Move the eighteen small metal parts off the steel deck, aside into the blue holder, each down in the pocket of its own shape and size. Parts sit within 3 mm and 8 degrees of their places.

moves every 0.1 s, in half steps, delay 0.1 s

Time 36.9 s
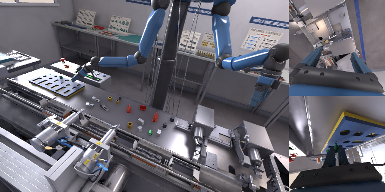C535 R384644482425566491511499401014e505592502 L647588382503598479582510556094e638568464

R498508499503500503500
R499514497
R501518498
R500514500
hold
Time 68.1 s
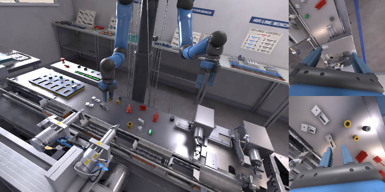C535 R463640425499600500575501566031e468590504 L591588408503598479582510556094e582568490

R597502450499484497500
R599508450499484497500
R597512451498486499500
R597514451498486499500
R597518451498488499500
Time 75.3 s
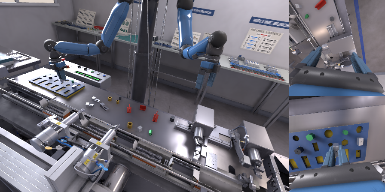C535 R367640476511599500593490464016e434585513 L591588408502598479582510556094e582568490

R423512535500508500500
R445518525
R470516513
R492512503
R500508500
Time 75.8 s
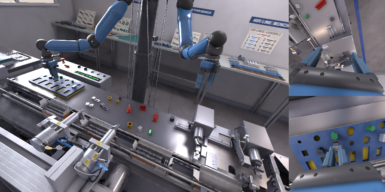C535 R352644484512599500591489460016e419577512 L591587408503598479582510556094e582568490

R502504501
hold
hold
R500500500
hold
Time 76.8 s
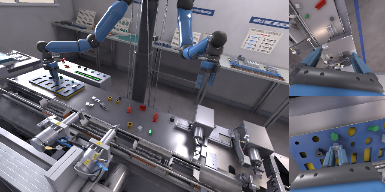C535 R352647484512599499591489460016e419577513 L591588408502598479582510556094e582568490

R497510501499500513500
R502516501498500523500
R502512501498500519500
hold
R499502502
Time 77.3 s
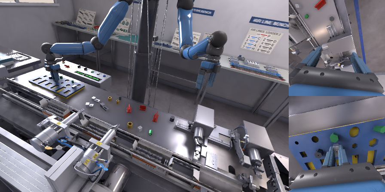C535 R352649484501600498592499460016e425581514 L591588408502598479582510556094e582568490

hold
R499502502500500500515
R499502502502500501514
hold
hold
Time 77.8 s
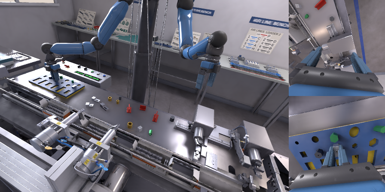C535 R352649484501600499592499460023e425581514 L591588408502598479582510556094e582568490

R500500500
hold
R502496501
R503480499
R508466497
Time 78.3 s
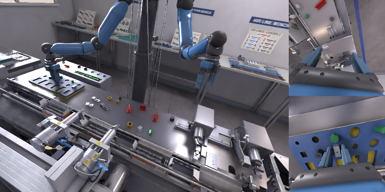C535 R352649484501600499592499460030e425581514 L591588408502598479582510556094e582568490

R530468492
R557478486
R579482481
R593484478
R600488477501498498500
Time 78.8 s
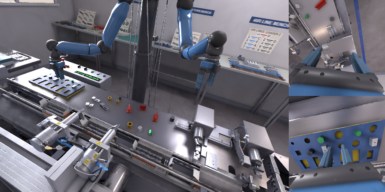C535 R365642480500600499592499460030e435586515 L591587408503598479582510556094e582568490

R603492476
R602496474
R600500473
R601500475501498498500
R601500475
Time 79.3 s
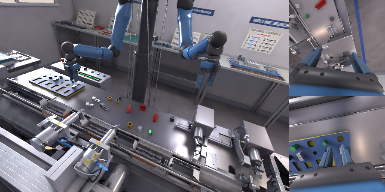C535 R393640473500600499592499461030e454593520 L591588408503598479582510556094e582568490

R603500476
R603502476500498500500
R601502475
R601502475
R602502474
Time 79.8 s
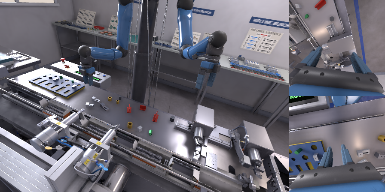C535 R421640466500600500593500463030e467595529 L591588408502598479582510556094e582568490

R603504472
R602508474501498498500
R600510473
R599512475
R600514477498498499500
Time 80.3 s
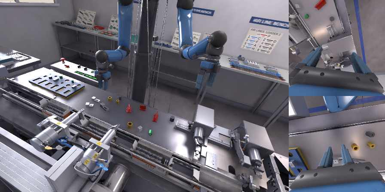C535 R448642459500600501593501464030e470595534 L591588408503598479582510556094e582568490

R598518476
R595520475
R580518479
R562514484
R537510490
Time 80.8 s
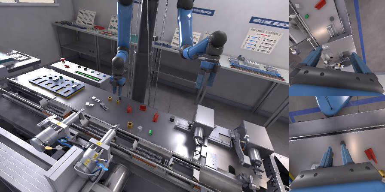C535 R472646453499600500593501464030e470595533 L591588408503598479582510556094e582568490

R518504495
hold
hold
R500500500
hold
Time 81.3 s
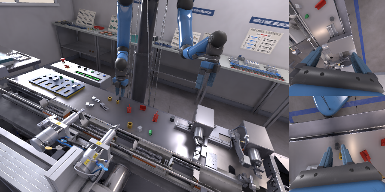C535 R476647452500600500593500464030e470595531 L591588408502598479582510556094e582568490

R500502500
R501512498
R503522499500502500500
R502524501
R501518503
R501510503
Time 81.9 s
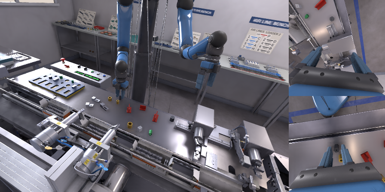C535 R476651451500600500593500464030e470595531 L591588408502598479582510556094e582568490

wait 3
R500500500500500500470
hold
hold
R500498500
hold
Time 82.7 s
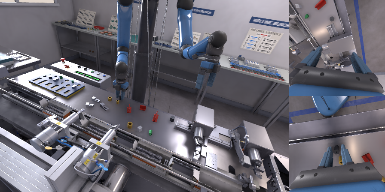C535 R477653452500600500593500464021e470595531 L591588408502598479582510556094e582568490

hold
hold
hold
R500490500
R500476500
R500464500
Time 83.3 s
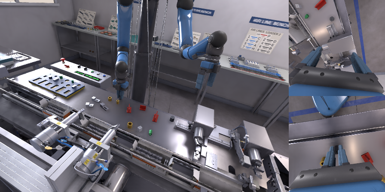C535 R477651452500600500593500464015e470595531 L591588408502598479582510556094e582568490

R499454502
R499458502
R500474500
R500490500
hold
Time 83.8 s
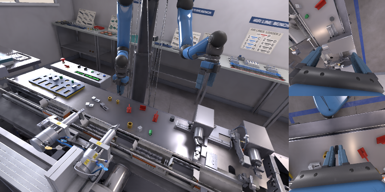C535 R477642452500600500593500464015e470595531 L591588408502598479582510556094e582568490

hold
R477496507
R450492513500498500500
R426490519500496500500
R408490524497492501500
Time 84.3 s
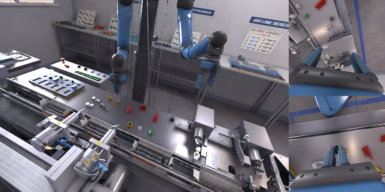C535 R469641453500600500594500465015e470595532 L591588408502598479582510556094e582568490

R400492527497488501500
R398494526497486501500
R400494523497486503500
R399496520496484505500
R397498519498484505500
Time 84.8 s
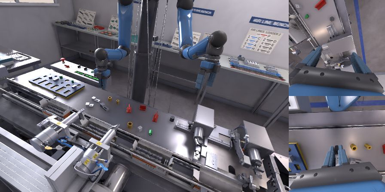C535 R442639460501600497597498476015e471595535 L591588408502598479582510556094e582568490

R396500521498486505500
R398500522498486505500
R397500524498484505500
R398500522498484505500
R397500519499484506500
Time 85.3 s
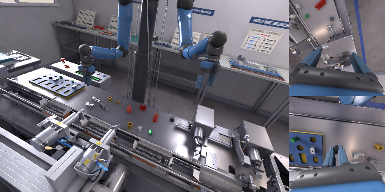C535 R414639467498600493599501490015e468595530 L591588408502598479582510556094e582568490

R396500521499484506500
R398502522499484508500
R398504522500486509500
R395504523501486507500
R395506523501486507500
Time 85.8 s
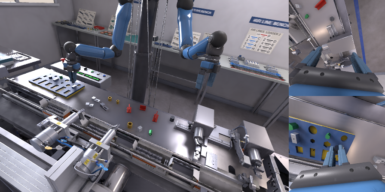C535 R386640473494600492600507504015e457593523 L591588408502598479582510556094e582568490

R401508521501490507500
R425512516
R447518511501498503500
R473518506
R493512501
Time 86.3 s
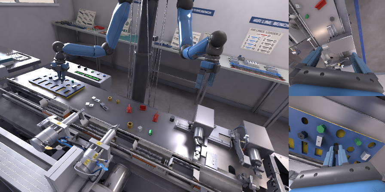C535 R366644477491599493599510511015e443590518 L591587408503598479582510556094e582568490

R500508500
R500504500
hold
hold
R497506501501498498500
R499510502499496497500
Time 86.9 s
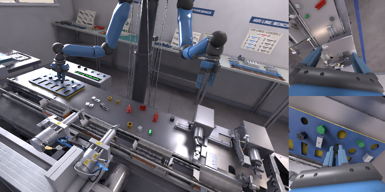C535 R365646477491599493599510511015e442589518 L591588408502598479582510556094e582568490

R501508503
R505504504501500498500
R502510501509500491500
R496516498515500482500
R496512500511500485500
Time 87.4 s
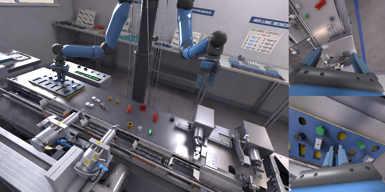C535 R365648478495600494599506513015e440588517 L591588408502598479582510556094e582568490

hold
hold
hold
R500502500500500500515
R500502500500500500511
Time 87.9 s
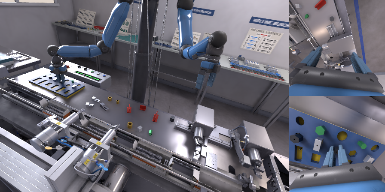C535 R365650478501600499599499513015e435586514 L591588408502598479582510556094e582568490

hold
hold
hold
hold
R500488500
R501468498
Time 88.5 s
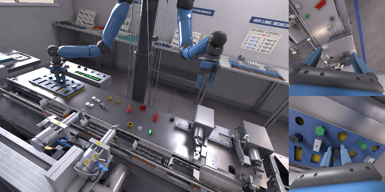C535 R365650478501600499599499513026e435586514 L591588408502598479582510556094e582568490

R517460492
R542466484
R569476474
R589482468500504500500
R600486464501506498500
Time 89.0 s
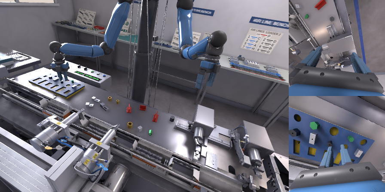C535 R373642474501600499599499513026e442589515 L591587408503598479582510556094e582568490

R602490463501506498500
R602494463501506498500
R606498465500508500500
R607500463500508500500
R605504462499508497500
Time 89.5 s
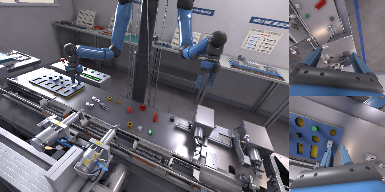C535 R401639464500600500600500506026e457593519 L591588408503598479582510556094e582568490

R605506462499508497500
R606504460501508498500
R606502460501508498500
R606500460498508499500
R605500462498508499500
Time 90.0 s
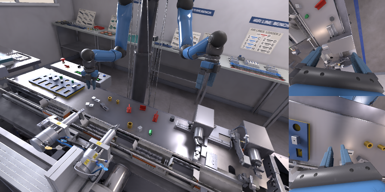C535 R430640453500600501600500499026e465594523 L591588408503598479582510556094e582568490

R603500461501508498500
R603498461501508498500
R603496461499508497500
R603498461499508497500
R605500457498508499500
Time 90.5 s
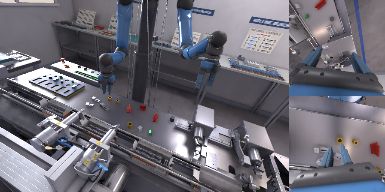C535 R458639443500600501600500491026e468594521 L591588408503598479582510556094e582568490

R605500457500508500500
R604498459501508498500
R602500458499510497500
R602504458498510499500
R604506459498508499500
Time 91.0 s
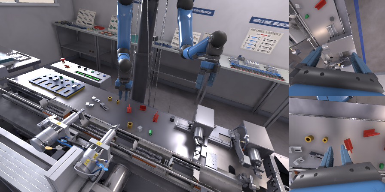C535 R487640432500600501599500483026e473592509 L591588408503598479582510556094e582568490

R606506460499508497500
R606508460501508498500
R606510460500508500500
R606510460498506499500
R606512460499504497500
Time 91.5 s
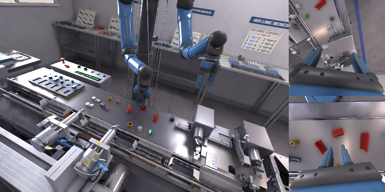C535 R515642421499600501597501475026e485585494 L591588408503598479582510556094e582568490

R594514466499504497500
R574512472
R548508480
R525504489
R508502497
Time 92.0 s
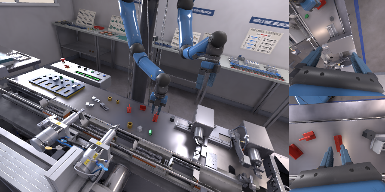C535 R537646412500600500596500473026e498574481 L591588408502598479582510556094e582568490

R503500499
hold
hold
hold
R497514501500500500493
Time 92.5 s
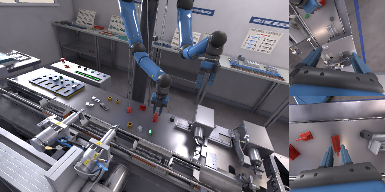C535 R538646412500600500596500473026e499573480 L591588408502598479582510556094e582568490

R497526501
R499528502
R500520500
R500512500
hold
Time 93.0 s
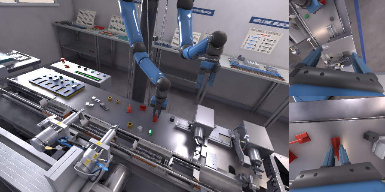C535 R538652412500600500596500473019e500571479 L591588408502598479582510556094e582568490

hold
hold
R499500502500500500481
hold
hold
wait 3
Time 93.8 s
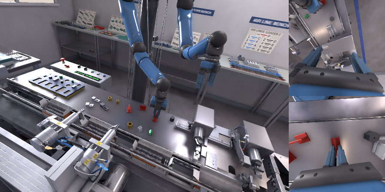C535 R538652412500600500596500473005e500571479 L591588408502598479582510556094e582568490

hold
hold
R500490500
R500476500
R500462500
R500454500
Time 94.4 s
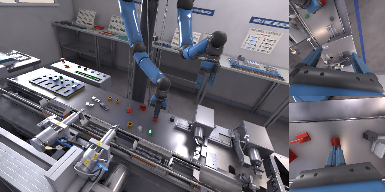C535 R538650412500600500596500473004e499572480 L591588408502598479582510556094e582568490

R500460500
R499476502
R500488500
R500496500
hold
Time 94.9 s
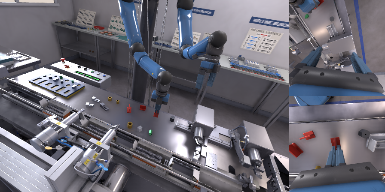C535 R538641412500600500596500473004e499574481 L591588408502598479582510556094e582568490

hold
hold
R476496509
R449492516
R424490523
R406490528
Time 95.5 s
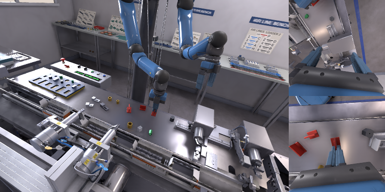C535 R533641414500600500596500473004e495577484 L591588407502598479582510556094e582568490

R397492528502502501500
R397494528
R398494526502504501500
R396496526
R397498524502502501500
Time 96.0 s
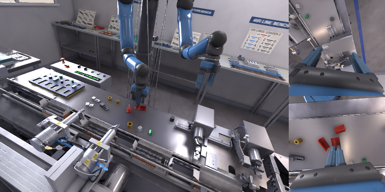C535 R506639421501600500596499471004e481587497 L591588408502598479582510556094e582568490

R399500525503502499500
R400500527503504499500
R400500527502504501500
R400500527502502501500
R398500526502502501500
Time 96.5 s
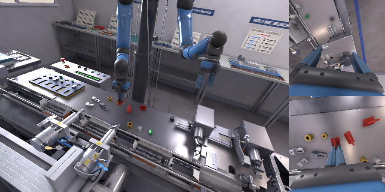C535 R478638428502600502595498469004e471591506 L591588408502598479582510556094e582568490

R398500526500504500500
R398502526501504498500
R399500525
R399496525500502500500
R400498527500504500500
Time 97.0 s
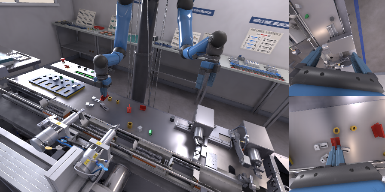C535 R450639436504600503594497466004e465592511 L591588408502598479582510556094e582568490

R400502527501504498500
R400502527
R399498525500502500500
R398498526498504499500
R398498526
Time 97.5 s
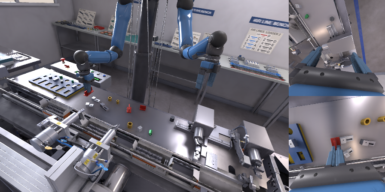C535 R423639443506600502593495464004e458592511 L591588408502598479582510556094e582568490

R398500526500502500500
R398502526501502498500
R400504527498504499500
R400504527
R403504526498502499500
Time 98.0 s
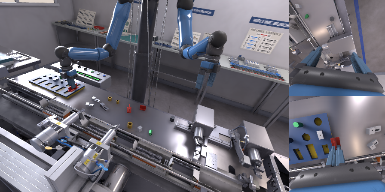C535 R395639451508600501592493461004e446588507 L591588408502598479582510556094e582568490

R408504524
R427512520
R452518514
R475516506
R493512501
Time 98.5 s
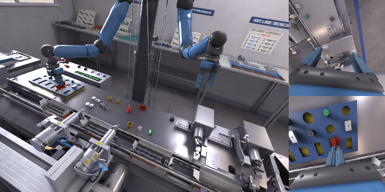C535 R373643457509600500591491460004e432582504 L591587408503598479582510556094e582568490

R500510500
R501506498
R500502500
hold
hold
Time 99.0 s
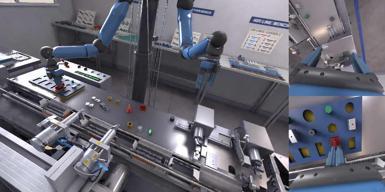C535 R372645457509600500592492460004e432582504 L591588408502598479582510556094e582568490

hold
R501504498499502502500
R499510497
R495508498
R490504498
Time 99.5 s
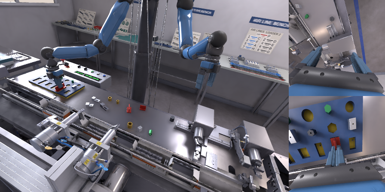C535 R372646457508600500591493460004e432582504 L591588408502598479582510556094e582568490

R496510498500500509500
R500516500500502520500
hold
R498504499500500504500
hold
